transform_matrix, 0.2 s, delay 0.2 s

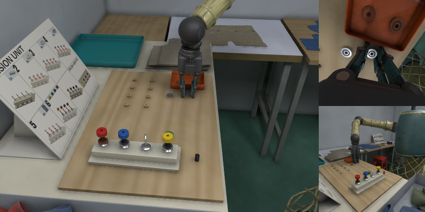R 695 -40 830, 0 0 -100, -93 -38 0, 23. Base. Camera 374 843 1426, 36 -73 -58, -90 -44 0
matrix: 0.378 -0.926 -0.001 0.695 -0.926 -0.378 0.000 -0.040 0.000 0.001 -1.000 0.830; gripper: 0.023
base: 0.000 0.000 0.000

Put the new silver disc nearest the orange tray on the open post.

matrix: 0.378 -0.926 -0.003 0.694 -0.926 -0.378 -0.001 -0.040 0.000 0.003 -1.000 0.850; gripper: 0.019
